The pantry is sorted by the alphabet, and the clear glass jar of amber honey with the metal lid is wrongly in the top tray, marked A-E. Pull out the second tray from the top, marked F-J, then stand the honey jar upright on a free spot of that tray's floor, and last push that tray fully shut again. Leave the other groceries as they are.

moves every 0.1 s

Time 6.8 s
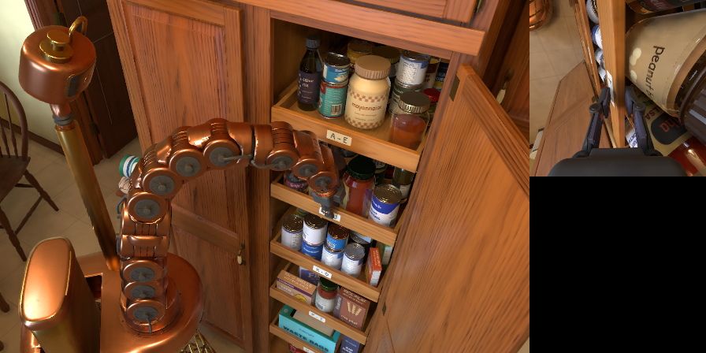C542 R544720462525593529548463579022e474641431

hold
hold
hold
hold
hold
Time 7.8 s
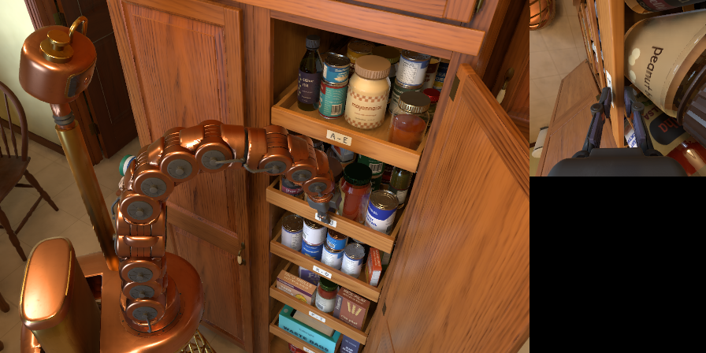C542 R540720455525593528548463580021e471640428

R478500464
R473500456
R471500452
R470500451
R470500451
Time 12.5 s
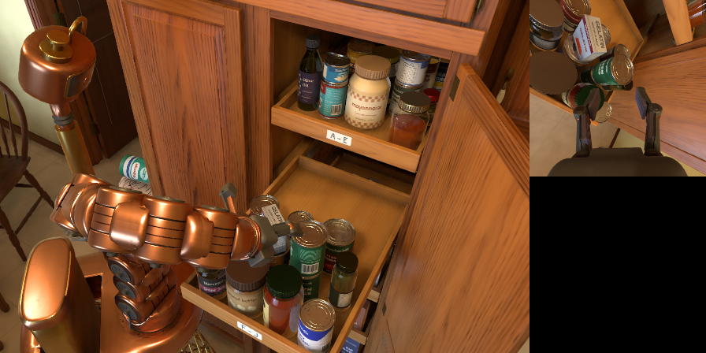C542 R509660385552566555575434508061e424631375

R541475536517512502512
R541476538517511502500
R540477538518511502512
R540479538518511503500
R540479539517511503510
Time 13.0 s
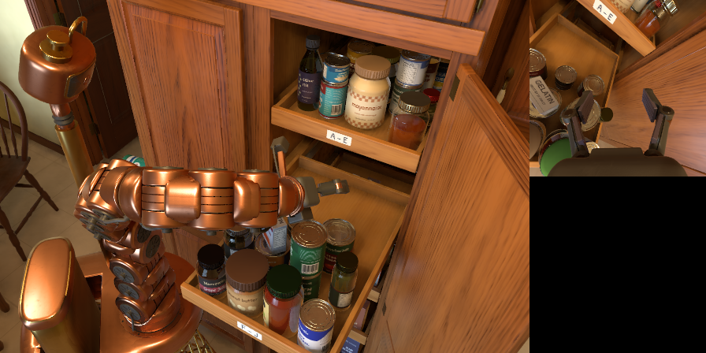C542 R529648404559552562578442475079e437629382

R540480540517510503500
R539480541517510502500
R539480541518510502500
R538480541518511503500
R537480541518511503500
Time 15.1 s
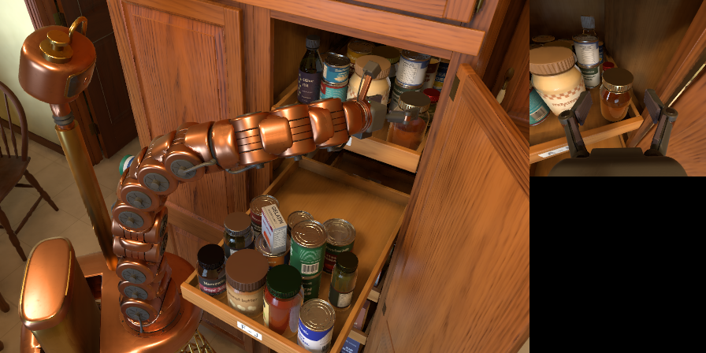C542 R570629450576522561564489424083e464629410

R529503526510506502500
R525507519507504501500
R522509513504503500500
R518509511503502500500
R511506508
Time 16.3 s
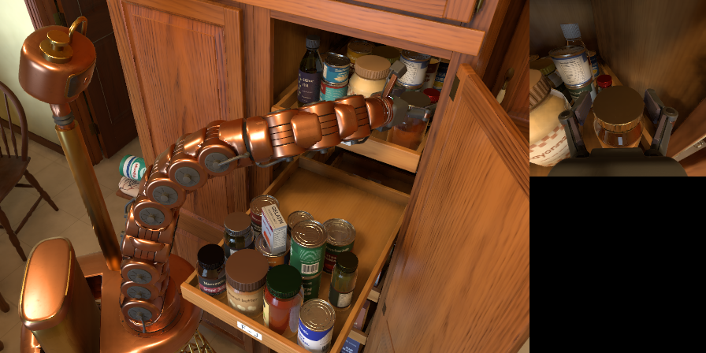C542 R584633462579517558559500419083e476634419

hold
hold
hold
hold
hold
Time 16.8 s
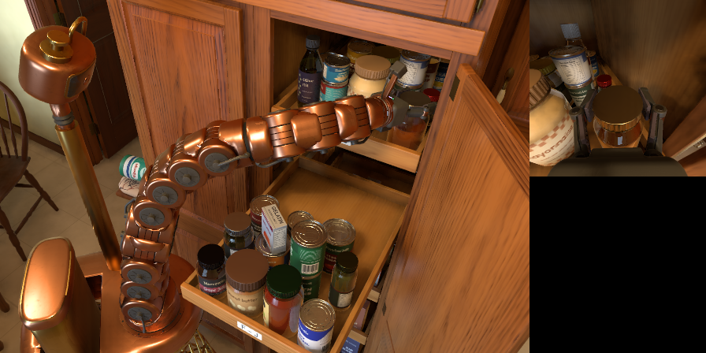C542 R584633461579517558559500419066e476634419

hold
hold
hold
hold
R499496501
R497492502501499500500
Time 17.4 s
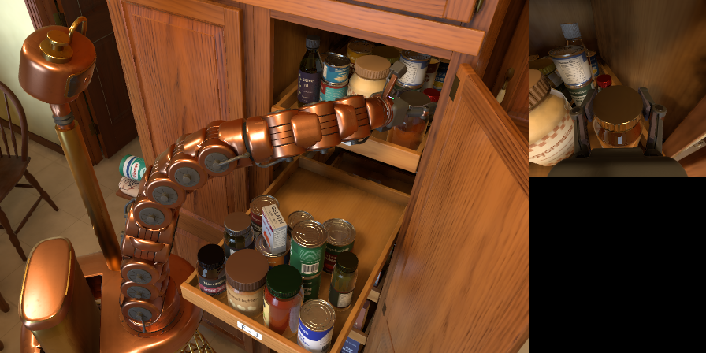C542 R584633461579518558559500419065e476634419

R490486504504499499500
R484481504506499498500
R481474500506499497500
R481470494505499497500
R480467484503501498500
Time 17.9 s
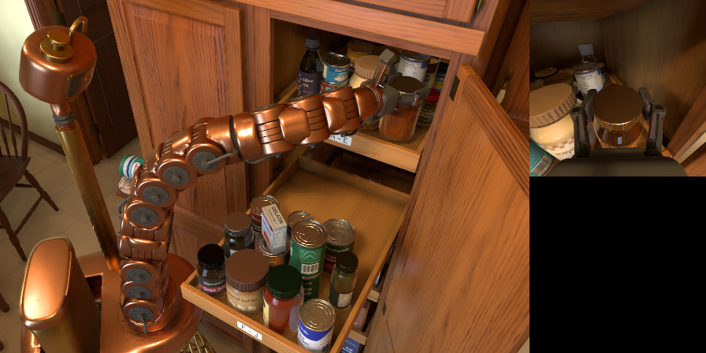C542 R577623462579510561561504421065e469631417

R477469477500503500500
R471479469497505501500
R466492464495507503500
R464506465495510504500e454490503
R468518468496511504500e454495507
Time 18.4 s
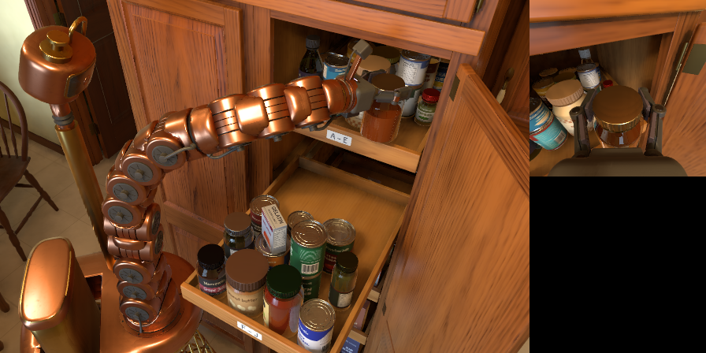C542 R564615448584513553553502415065e452625414

R475523477497510502500
R482525485498508502500
R489521493499505502500
R493513497500503502500
R497506499
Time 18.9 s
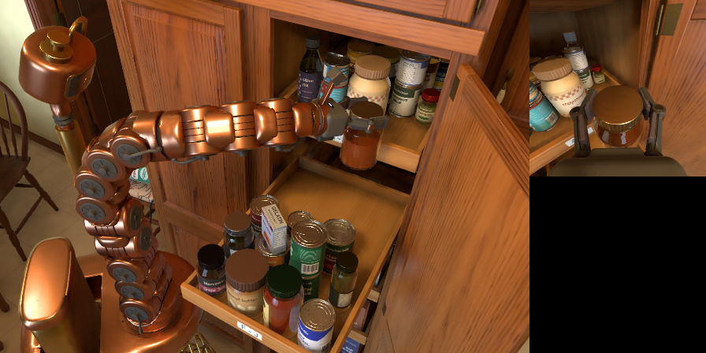C542 R553626439590517541541501409065e437626416

hold
R500499499
hold
hold
hold
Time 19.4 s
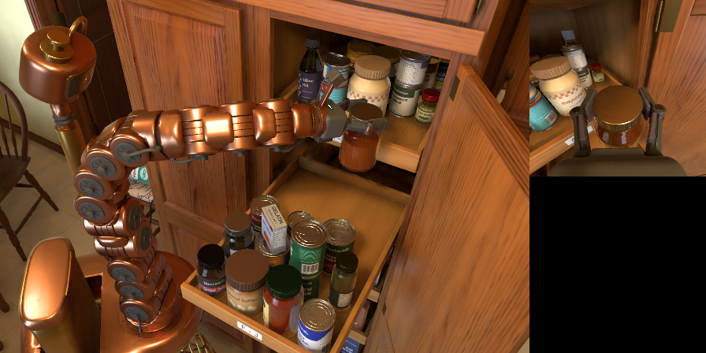C542 R553627438590517540541501409065e437626416

R498503500500501500500
R496508499500502500500
R493518498500504500500
R490528498500506501500
R486538500500508501500
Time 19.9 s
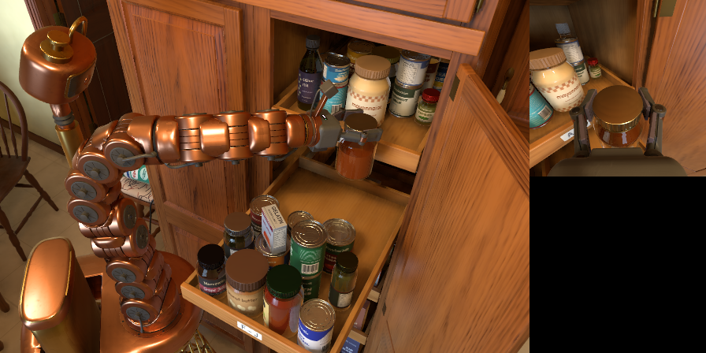C542 R551634438592516535536501407065e433628416

R484544503501509502500
R485549508501510502500
R486549511501510502500
R488548514501510502500
R493547515500509503500
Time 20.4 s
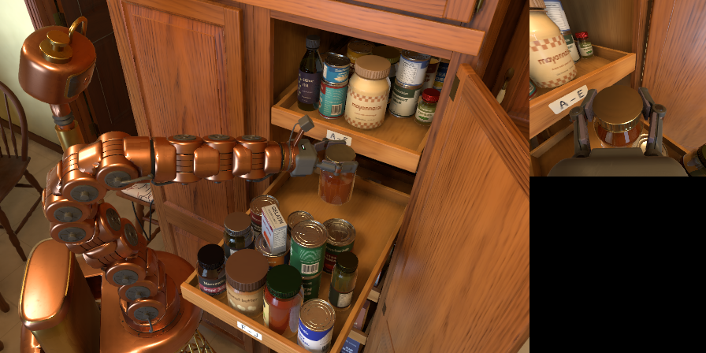C542 R544659442596516521521503402065e427636410

R497542517500508503500
R499537518500508501500
R501538523499508501500
R501539528498509501500
R499539531498510501500e531511536
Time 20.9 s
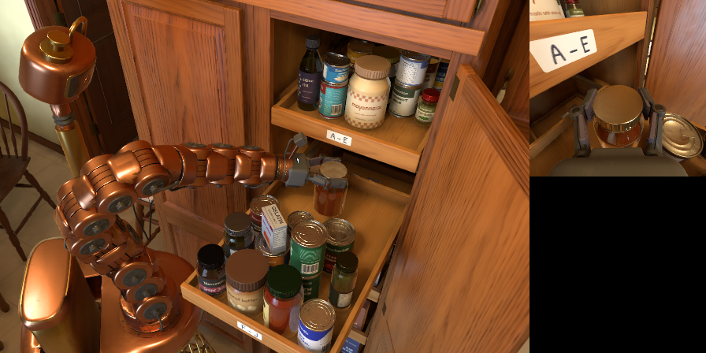C542 R543678451598518509509502400065e439643414

R496537531499510500500e530512538
R495531525500508500500e526512533
R497525518500506500500
R499518511500505499500
R500513507
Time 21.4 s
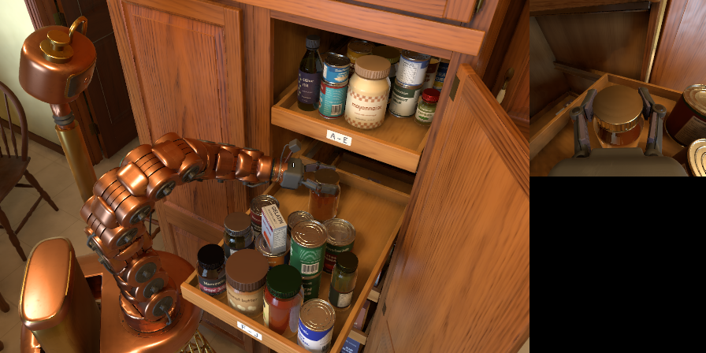C542 R542695463598518495495500400065e451649429

R501509504500502500500
R500506503
R500502502500501500500
hold
hold
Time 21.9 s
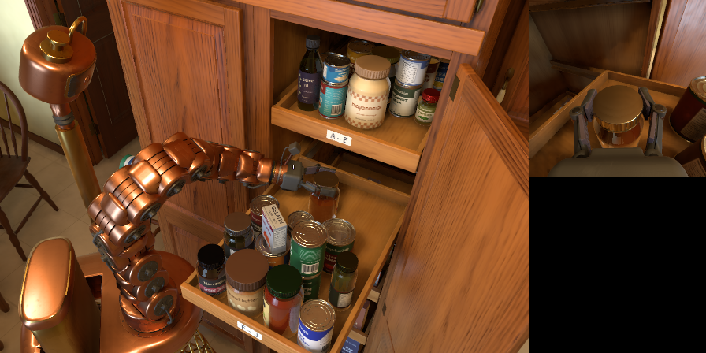C542 R542699465598517492492500400065e454651432

hold
hold
hold
R500498499
hold
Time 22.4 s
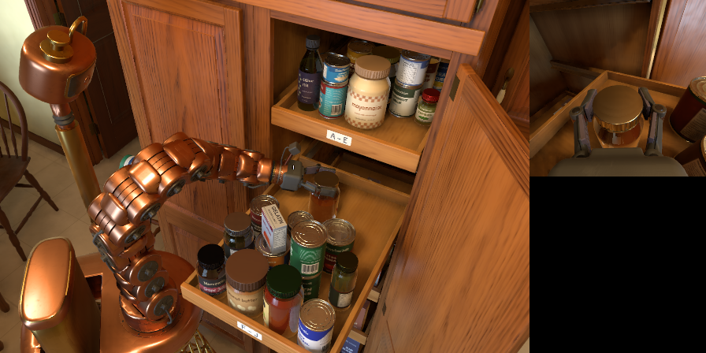C542 R542699465598517492492500400065e454651431

hold
hold
R500500500500500500521
hold
hold
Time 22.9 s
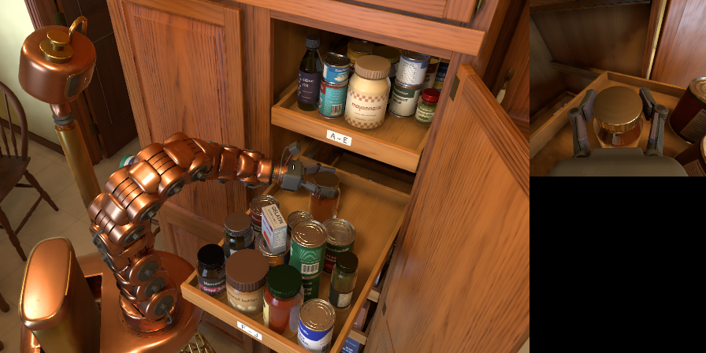C542 R542698465598517492492500400071e454651431

hold
hold
hold
hold
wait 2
R500494499
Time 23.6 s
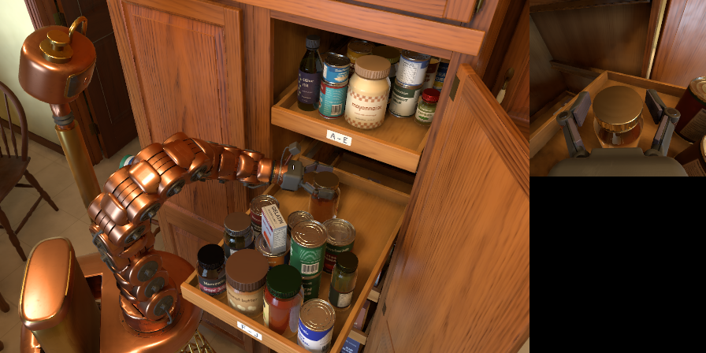C542 R542699465598517492492500400086e454651431

R499487499499499500500
R498478498499497499500e486490493
R498472497498496499500e481487490
R499469493494493499500e475485485
R501468487490489500500e470485480
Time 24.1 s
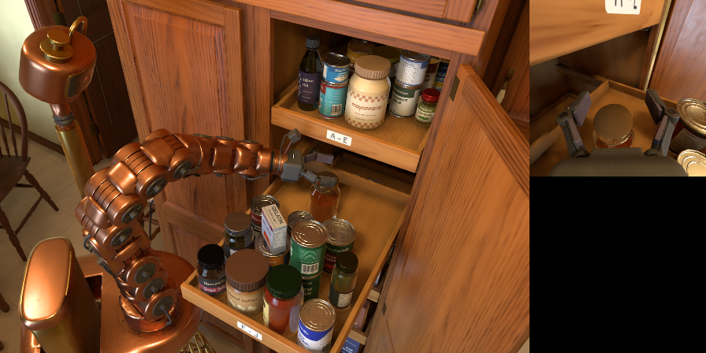C542 R542685463599516498499494400086e447645427

R501472484488487500500e468487479
R500477482486486500492e470489481
R497480480485486501500e470490483
R493478478485486502481e468490482
R489475477486486502500e467491483
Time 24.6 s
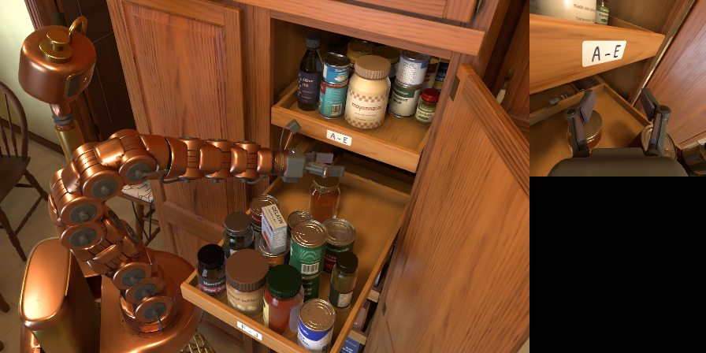C542 R540673453597518516521469407069e431640419

R486474476486486502483
R482474472485486501500
R479476470485486502483
R476482466485486502500
R474485464484487502484
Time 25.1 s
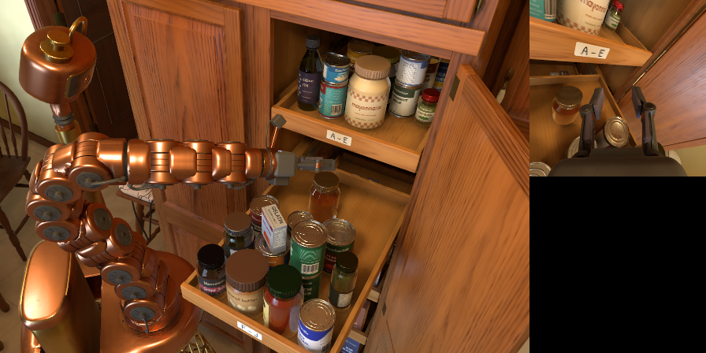C542 R530661438591527532541447426045e415636410

R472489461484487502500
R471493460484487502482e480500473
R470496458485487502500e482502471
R470499457485488503485e484503473
R470503458484488503500e486504475
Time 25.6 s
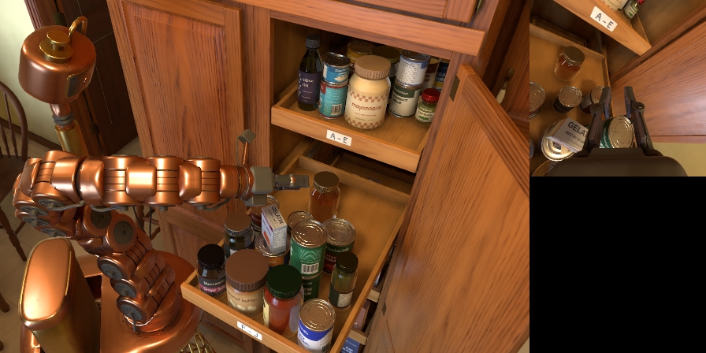C542 R514658418582539541556431453018e403637397

R470504456484488502486
R469508456484488502500
R470512456484488503489
R471515457483488503500
R473519458483489503500
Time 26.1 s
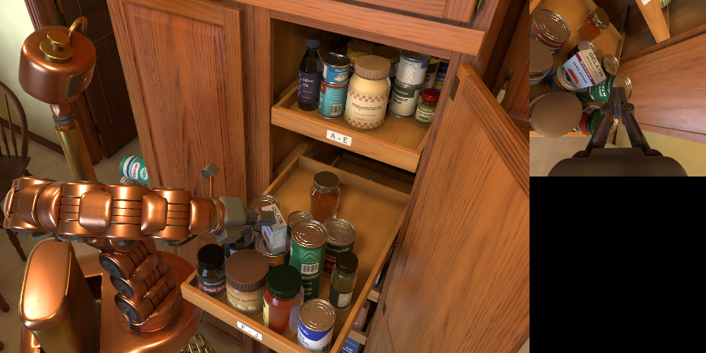C542 R498663395573553544563423487000e396640385

R474522459484489503500
R475526461484488504500
R477528462484488504500
R479530464484488504500
R483534467484488504500
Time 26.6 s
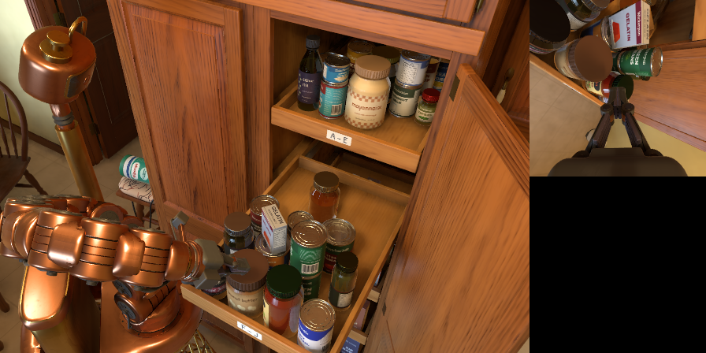C542 R486676376562567541565427522000e394645375

R487537471484487504500
R491541476484487504500
R495544480484488504500
R499546486485488504500
R501547490485487503500
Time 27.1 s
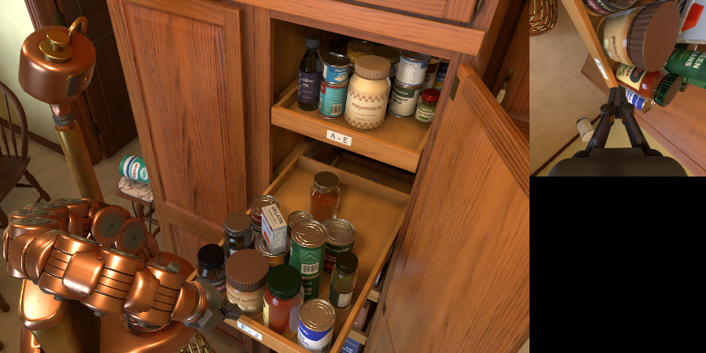C542 R483696366550579535561439551000e398650369

R503549495485487503500
R503547498486488503500
R504542501488489503500
R504534501490491502500
R503524502493493501500
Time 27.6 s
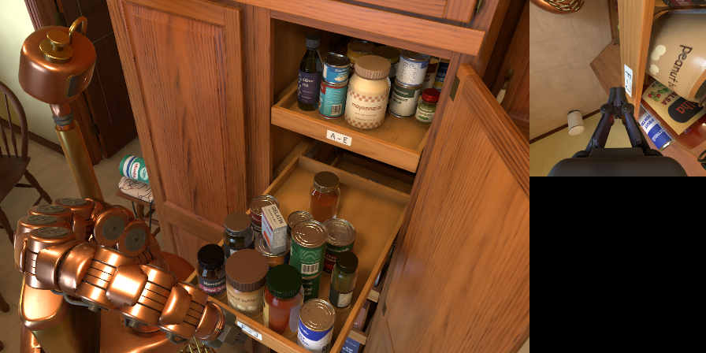C542 R485720365540588525549457576000e404656368

R501515501495496501500
R500507501
hold
hold
hold
R501500500
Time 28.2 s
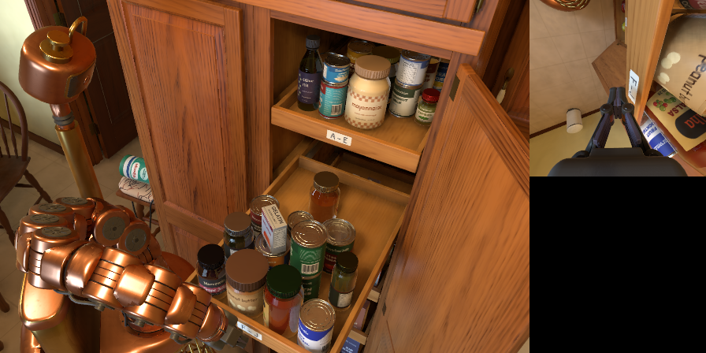C542 R485723365538589523547459578000e405656368

R501500501
R503500504
R504500507
R506500510
R507500512
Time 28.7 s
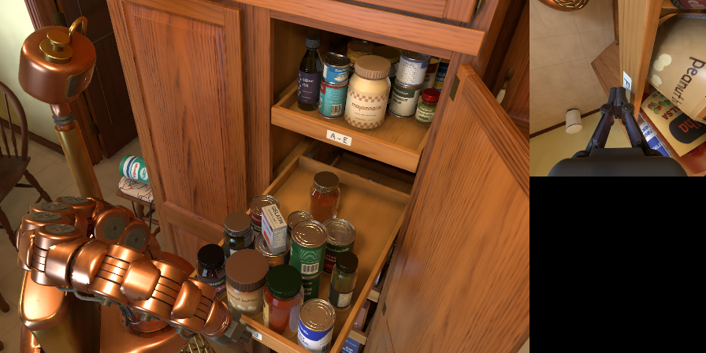C542 R487723369538589523548460578000e406655369

R509500515501500501500
R512500519
R517500528501499500500
R521500535501499500500
R524500541
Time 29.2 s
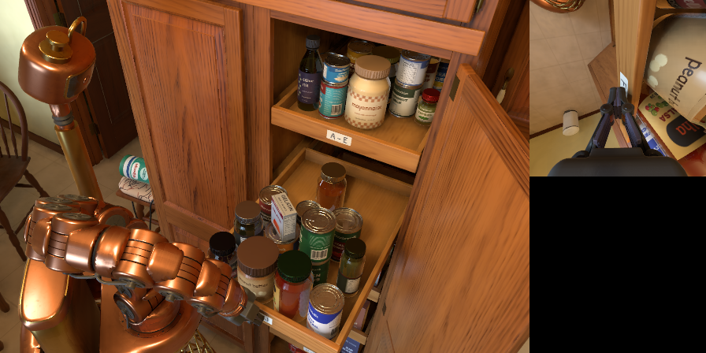C542 R495723381537590523548460578000e413651373

R527500546
R529500550502499501500
R530499550
R530499550
R530499550501500500500e535492521
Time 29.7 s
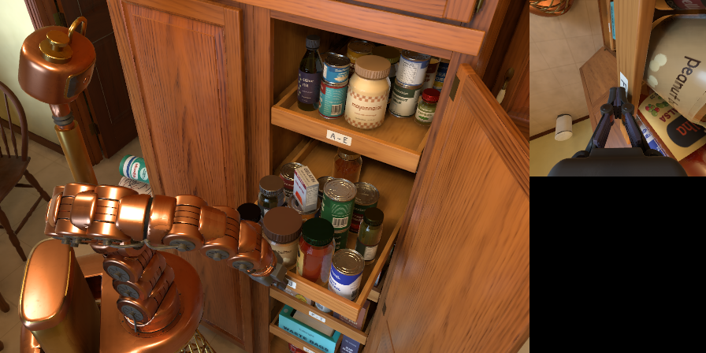C542 R508723403536590524548460578000e430645384

R530500550502499501500e536493521
R530500550e537494524
R530500550
R530499549502500500500
R529500549502499501500
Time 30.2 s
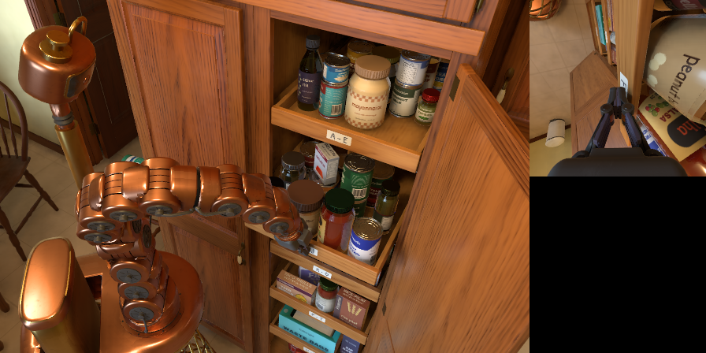C542 R523723428534591526548460578000e449641398

R529500548
R528500547
R525500543501500500500
R521500536
R517499527
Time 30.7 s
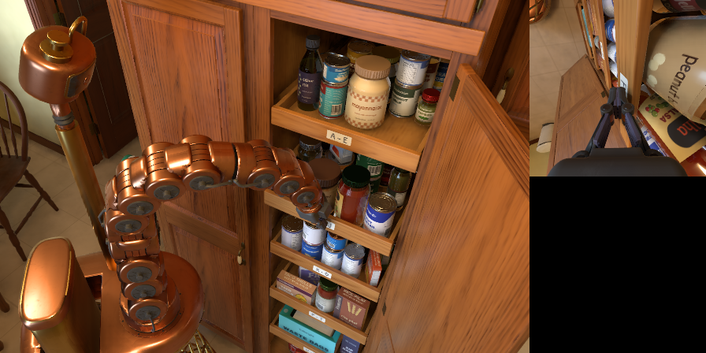C542 R537723452532591527548460578000e465641415

R513500520
R508500514
R506500510501499500500
R504500507
R503500505
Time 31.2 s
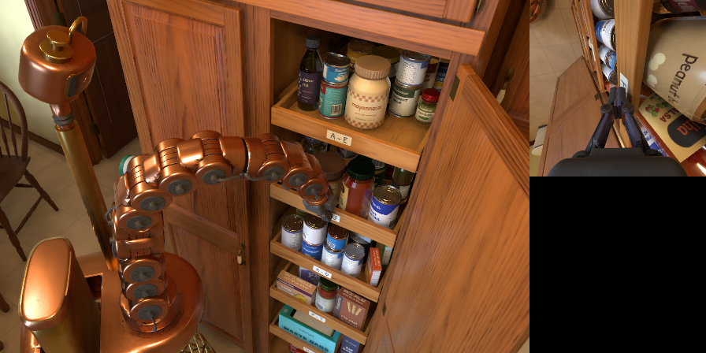C542 R541723457531591528547460578000e470642420

R502500503
hold
hold
hold
R498499496500500500514
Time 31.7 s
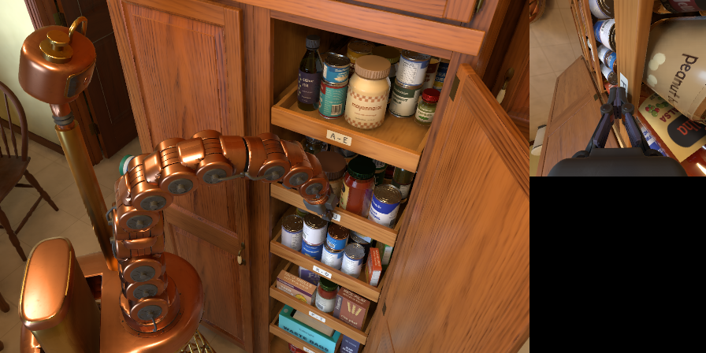C542 R541723458531591528547460578000e470642421

R495498491500500500515
R488496481
R483493472500500500540
R476488464500501500540
R471486461500500501540
